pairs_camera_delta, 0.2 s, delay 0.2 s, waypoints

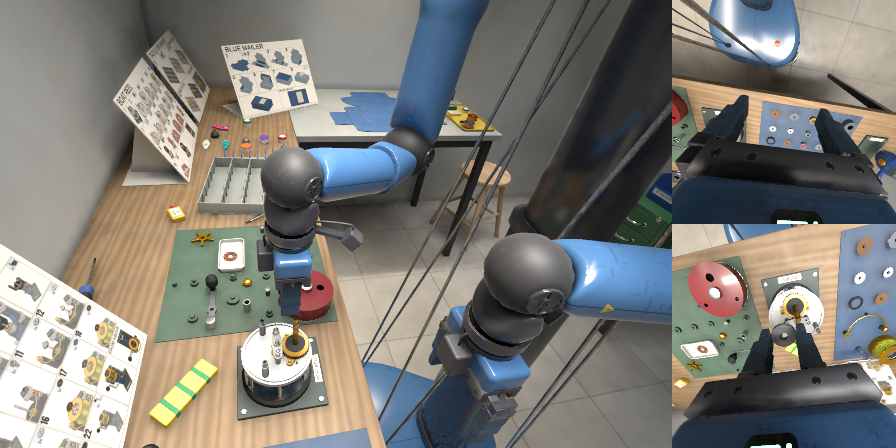R -76 118 585, -10 78 61, 21 62 -76, 34. L 159 221 480, -9 79 61, 21 61 -76, 94. Base. Camera 645, 9 -79 -61

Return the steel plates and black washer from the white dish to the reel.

R: position x=+11 y=+21 z=-10 rotation rx=-0.4 ry=-0.1 rz=-0.7 grip=-3 | L: position x=+0 y=+0 z=+0 | base forward=+0 left=+0 turn_left=+0.0
